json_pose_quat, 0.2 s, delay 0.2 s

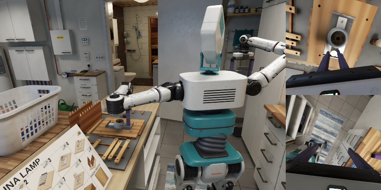R 349 -369 319, 0 0 -100, 0 -100 0, 128. L 218 474 62, 0 0 -100, 100 6 0, 31. Base. Camera -900 454 647, 94 -7 -33, -9 -100 -3
{"right": {"position": [0.349, -0.369, 0.319], "rotation": [0.001, -1.000, 0.000, 0.000], "gripper": 0.128}, "left": {"position": [0.218, 0.474, 0.062], "rotation": [0.001, -0.686, -0.728, 0.002], "gripper": 0.031}, "base": [0.000, 0.000, 0.000]}

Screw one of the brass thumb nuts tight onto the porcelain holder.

{"right": {"position": [0.350, -0.369, 0.319]}, "left": {"position": [0.219, 0.473, 0.063], "rotation": [0.001, -0.298, -0.954, -0.001]}}
